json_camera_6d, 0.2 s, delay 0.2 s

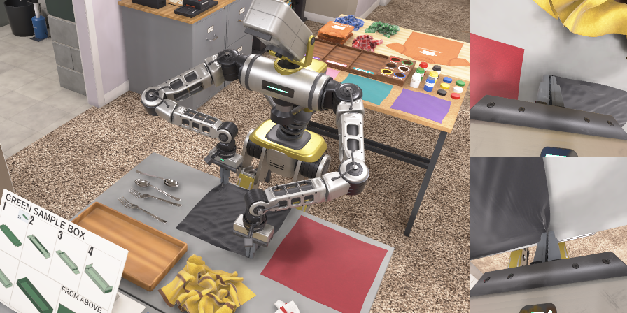R -38 86 1757, -5 80 59, -85 -34 39, 2. L 48 294 1474, -6 80 60, -90 -31 32, 2. Base. Camera 1952, 5 -80 -59
{"right": {"position": [-0.038, 0.086, 1.757], "rotation": [-0.517, 0.486, -0.704, -0.854, -0.344, 0.390], "gripper": 0.002}, "left": {"position": [0.048, 0.294, 1.474], "rotation": [-0.437, 0.519, -0.734, -0.897, -0.306, 0.318], "gripper": 0.002}, "base": [0.000, 0.000, 0.000]}

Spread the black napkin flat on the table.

{"right": {"position": [-0.038, 0.086, 1.758], "rotation": [-0.517, 0.486, -0.704, -0.854, -0.344, 0.390], "gripper": 0.000}, "left": {"position": [0.048, 0.298, 1.471], "rotation": [-0.444, 0.517, -0.732, -0.894, -0.310, 0.324], "gripper": 0.000}, "base": [0.000, 0.000, 0.000]}
